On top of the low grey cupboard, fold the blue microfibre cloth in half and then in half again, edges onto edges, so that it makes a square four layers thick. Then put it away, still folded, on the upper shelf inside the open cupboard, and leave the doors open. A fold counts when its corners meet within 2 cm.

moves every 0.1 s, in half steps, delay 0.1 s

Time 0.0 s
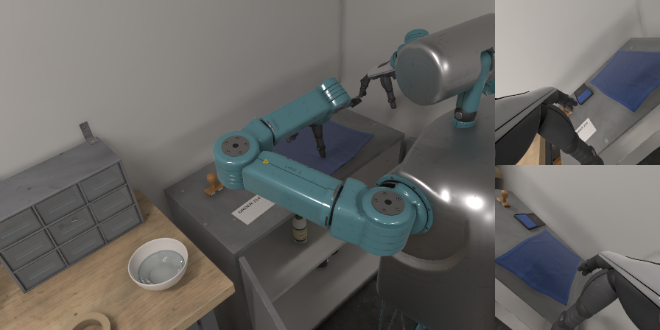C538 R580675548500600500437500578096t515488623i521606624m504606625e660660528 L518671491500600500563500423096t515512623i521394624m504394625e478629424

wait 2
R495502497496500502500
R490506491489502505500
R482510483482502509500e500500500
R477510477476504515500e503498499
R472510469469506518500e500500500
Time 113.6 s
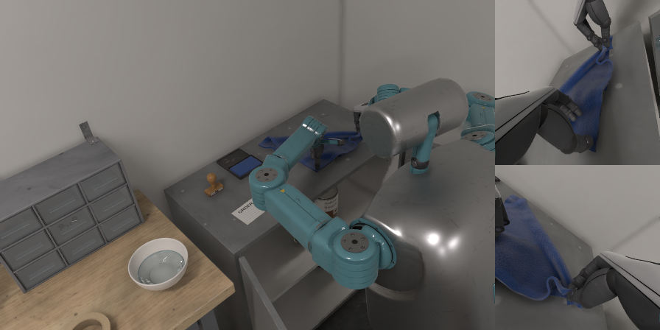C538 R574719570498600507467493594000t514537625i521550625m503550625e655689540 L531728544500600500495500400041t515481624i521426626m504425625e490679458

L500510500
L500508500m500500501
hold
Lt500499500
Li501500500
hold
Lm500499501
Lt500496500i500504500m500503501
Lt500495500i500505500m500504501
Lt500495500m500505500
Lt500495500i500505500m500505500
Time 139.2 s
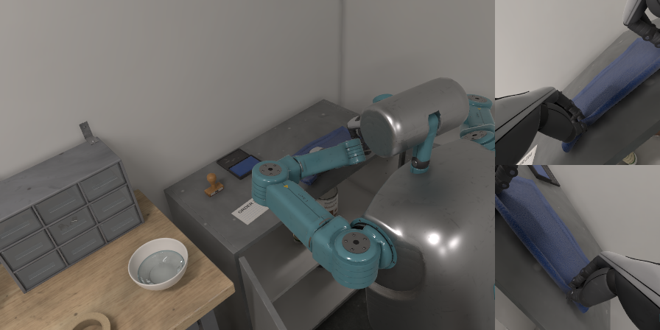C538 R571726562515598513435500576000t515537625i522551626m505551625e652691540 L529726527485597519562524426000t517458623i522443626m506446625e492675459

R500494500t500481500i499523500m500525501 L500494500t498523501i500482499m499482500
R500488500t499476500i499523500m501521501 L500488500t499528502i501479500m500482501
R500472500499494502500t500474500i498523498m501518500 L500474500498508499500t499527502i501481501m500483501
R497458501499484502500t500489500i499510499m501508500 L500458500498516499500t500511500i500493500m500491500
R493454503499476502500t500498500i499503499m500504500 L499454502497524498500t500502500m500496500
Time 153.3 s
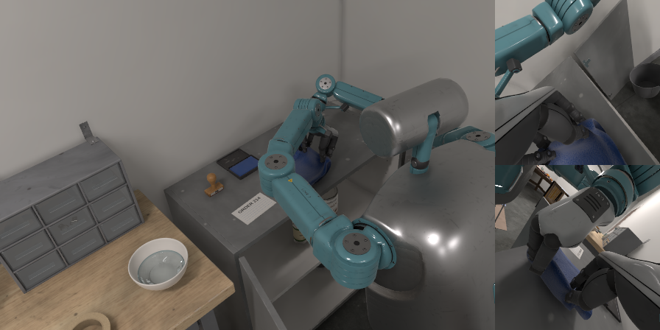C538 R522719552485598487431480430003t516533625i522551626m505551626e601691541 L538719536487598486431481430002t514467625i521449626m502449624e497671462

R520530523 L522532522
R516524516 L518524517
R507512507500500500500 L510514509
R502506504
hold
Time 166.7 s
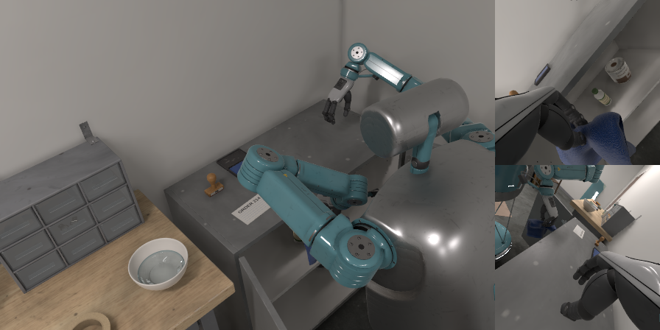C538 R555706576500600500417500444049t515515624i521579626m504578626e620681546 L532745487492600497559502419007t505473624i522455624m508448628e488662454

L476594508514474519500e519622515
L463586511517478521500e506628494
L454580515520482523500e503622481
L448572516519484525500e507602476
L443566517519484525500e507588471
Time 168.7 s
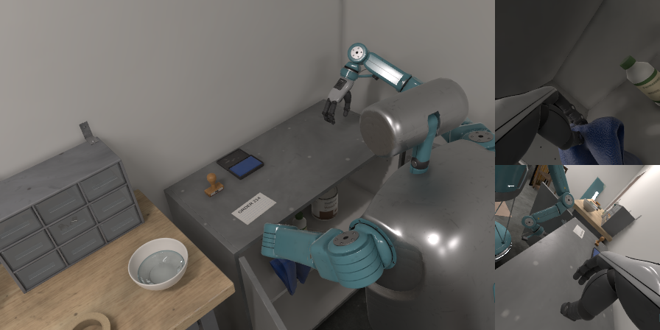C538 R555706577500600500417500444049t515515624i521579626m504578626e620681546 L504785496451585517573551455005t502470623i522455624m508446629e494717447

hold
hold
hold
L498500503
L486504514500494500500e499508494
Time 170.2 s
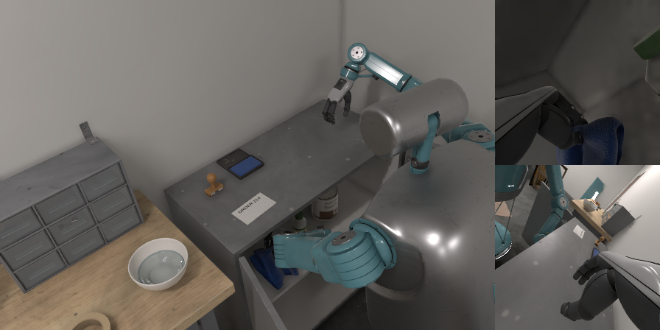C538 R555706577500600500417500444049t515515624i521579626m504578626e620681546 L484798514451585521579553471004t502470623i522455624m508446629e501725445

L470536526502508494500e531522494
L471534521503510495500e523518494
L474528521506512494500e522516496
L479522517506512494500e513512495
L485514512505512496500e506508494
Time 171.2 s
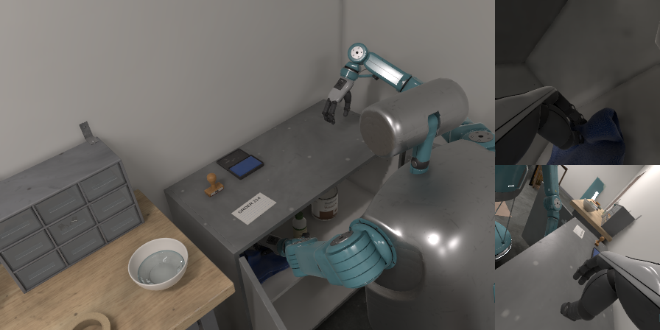C538 R555706576500600500417500444049t515515624i521579626m504578626e620681546 L474809522462586533578549461004t502470623i522455624m508446629e511731443

hold
hold
L499498502t514480495i498505497m496509494
L500496500t513500500i501483503m496490498
L501488498t513518501i500465502m498475497
L504474493499494504500t513522501i500465500m499473497e473500487
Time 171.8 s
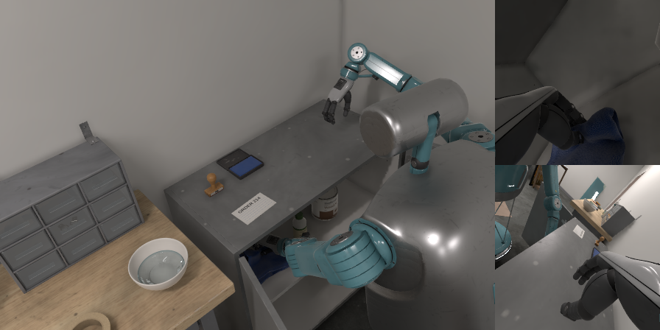C538 R555706577500600500417500444049t515515624i521579626m504578626e620681546 L474809522461586533578549461008t503469623i521450625m505443628e510731443

L513462485496486509500t508523500i498471497m500476497
L533462462491478510500t502511500i499488499m499489499
L550468440486472510500t500503500i500497500m500497500
L563480424483470508500t498499500
L566488419481468507500t499498500i500502500
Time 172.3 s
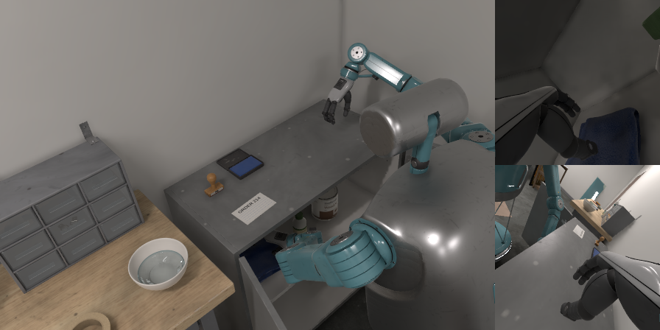C538 R555706577500600500417500444049t515515624i521579626m504578626e620681546 L478801516453585524579553469064t517493624i521413625m504414625e504732439

L565492421481470507500e530516498
L564494427481472507500
L551494443485478504500
L535496459489484502500e527518489
L517498478494490501500
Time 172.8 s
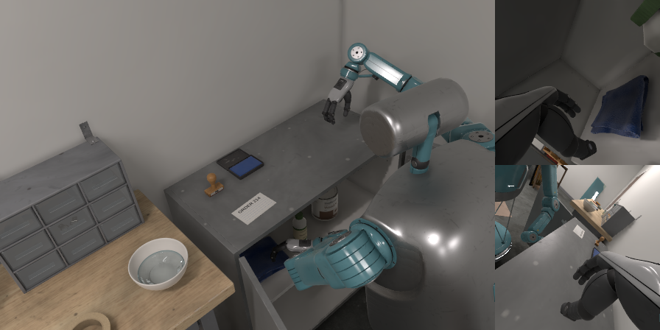C538 R555706577500600500417500444049t515515624i521579626m504578626e620681546 L496797494445583495583553482060t515491624i521416625m504415625e510736437

hold
hold
hold
L512500486505504503500
L523500472511508505500
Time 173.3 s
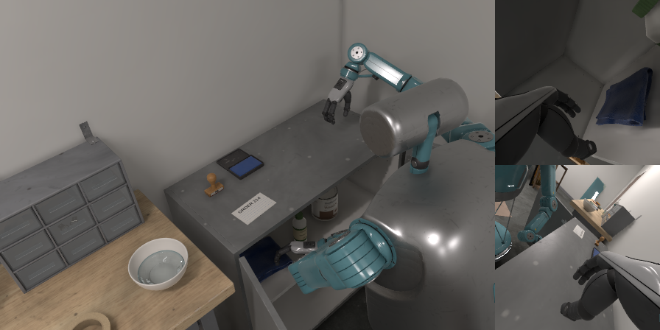C538 R555706577500600500417500444049t515515624i521579626m504578626e620681546 L498797491445583490583553485060t515491624i521416625m504415625e512738436

L531500461514512507500e504534445
L535498456517512511500e517544425
L535498451517514511500e522542421
L536498454517514511500e518530430
L528498461513512509500e513520448
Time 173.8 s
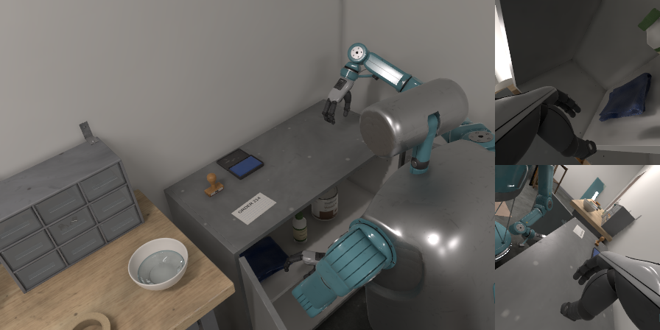C538 R555706577500600500417500444049t515515624i521579626m504578626e620681546 L506796481439579507578561484060t515491624i521416625m504415625e514746421

L522500471510508507500e509512465
L512500486
hold
hold
L500502500500500500500
hold
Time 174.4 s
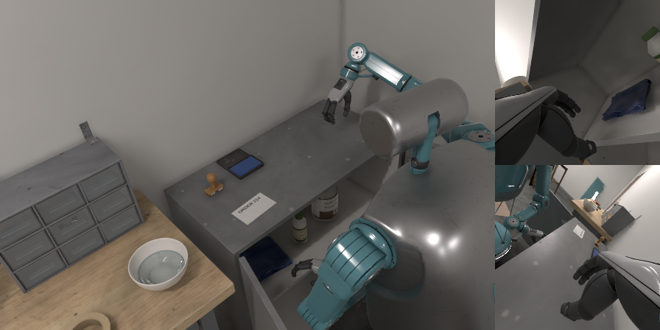C538 R555706577500600500417500444049t515515624i521579626m504578626e620681546 L511796476436575517573566484060t515491624i521416625m504415625e516749413

L497502498
L483510496498500503500e502504489
L468520490496498507500e506506480
L455530484496496509500e508506477
L445534482495496511500e513506477
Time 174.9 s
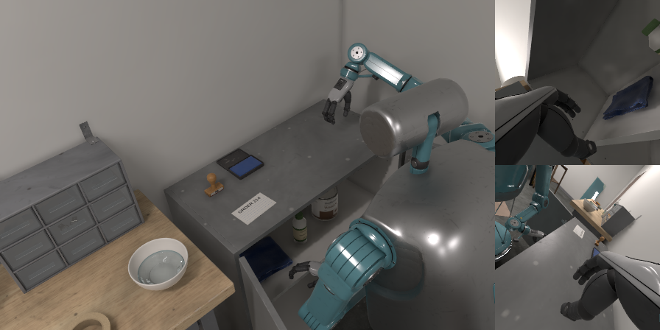C538 R555706577500600500417500444049t515515624i521579626m504578626e620681546 L508798475435574516572567483060t515491624i521416625m504415625e517749411

L443538481492496512500e511506483
L444538479492496512500
L445538482495496511500
L445536482495496511500
L455528484496496509500
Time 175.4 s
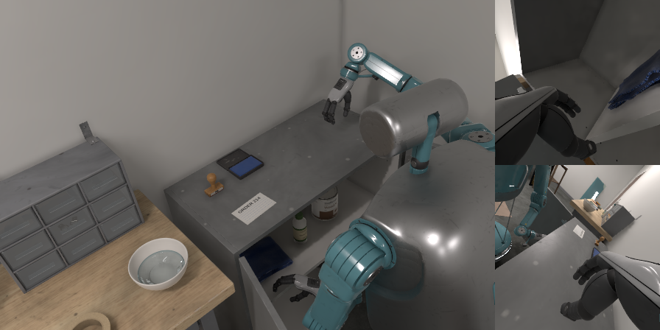C538 R555706577500600500417500444049t515515624i521579626m504578626e620681546 L492808469426567508565574482060t515491624i521416625m504415625e519750408

L468520490498496506500
L483510496
hold
hold
hold
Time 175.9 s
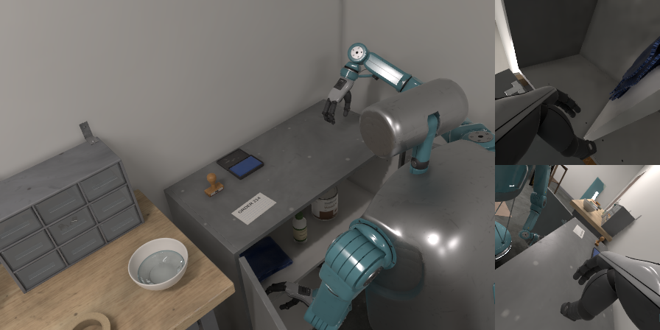C538 R555706577500600500417500444049t515515624i521579626m504578626e620681546 L484812467423563505562577482060t515491624i521416625m504415625e520750411

L522494496499500497500
L545488494500500493500
L562484494502500489500
L565482493504500491500
L558484493503500492500
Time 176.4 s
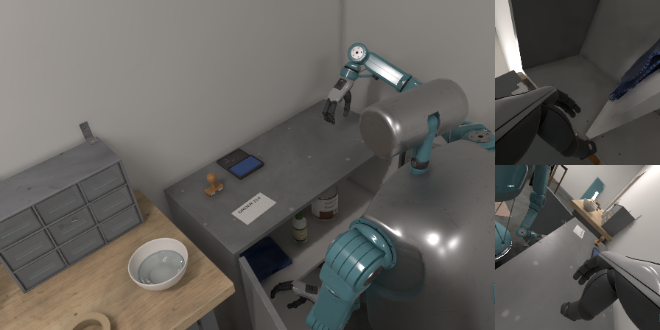C538 R555706577500600500417500444049t515515624i521579626m504578626e620681546 L493810466426567506565574483060t515491624i521416625m504415625e521751408

L544488496502500494500
L523492498
hold
hold
hold
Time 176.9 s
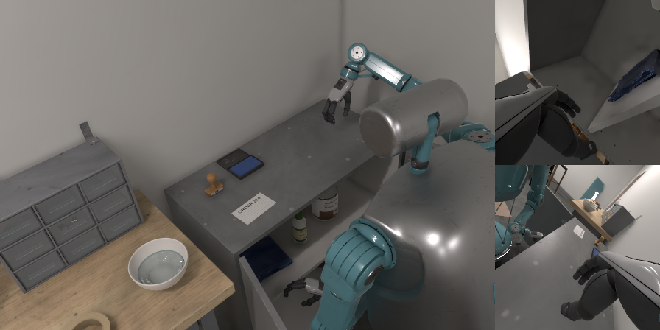C538 R555706577500600500417500444049t515515624i521579626m504578626e620681546 L502808465429570507569571484060t515491624i521416625m504415625e523752405

hold
hold
hold
hold
hold
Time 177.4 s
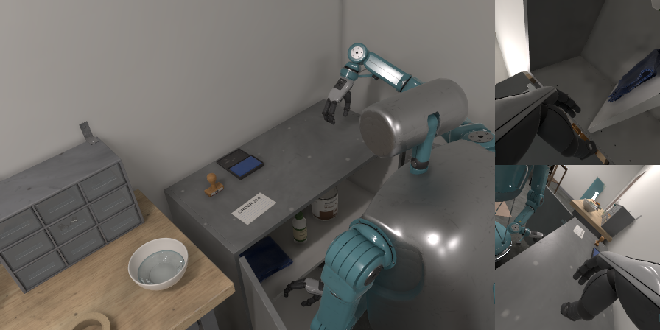C538 R555706577500600500417500444049t515515624i521579626m504578626e620681546 L502808465429570507569571484060t515491624i521416625m504415625e523752405

hold
hold
hold
hold
hold
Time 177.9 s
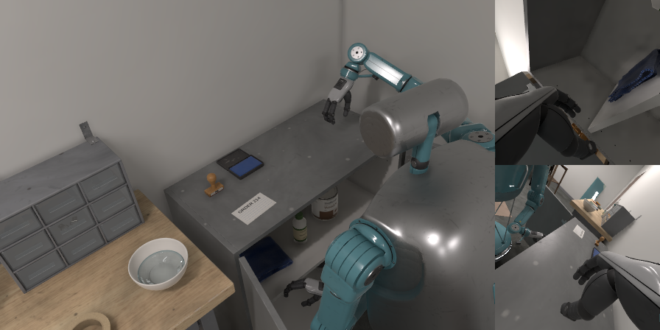C538 R555706577500600500417500444049t515515624i521579626m504578626e620681546 L502808465429570507569571484060t515491624i521416625m504415625e523752405

done
